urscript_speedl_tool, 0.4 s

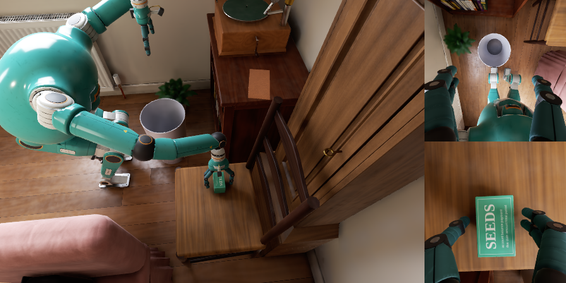R 36 1014 436, 4 92 -40, -100 1 -9, 91, tips 0 -54 146, 12 54 147, -12 54 147. L -264 592 895, 0 100 0, 10 0 -100, 126, tips 0 75 145, 12 -74 147, -12 -74 147. Camera 1502, 0 84 55, 100 0 0

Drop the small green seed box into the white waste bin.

speedl(in_tool([-0.017, -0.001, -0.008, 0.00, 0.00, 0.00]), a=5) # right
rq_move(82) # right
set_thumb([0.000, 0.013, 0.000]) # right
set_index([0.000, -0.010, -0.001]) # right
set_middle([0.000, -0.010, -0.001]) # right
speedl(in_tool([0.000, 0.000, 0.000, 0.00, 0.00, 0.00]), a=5) # left
rq_move(0) # left
set_thumb([0.000, 0.000, 0.000]) # left
set_index([0.000, 0.000, 0.000]) # left
set_middle([0.000, 0.000, 0.000]) # left
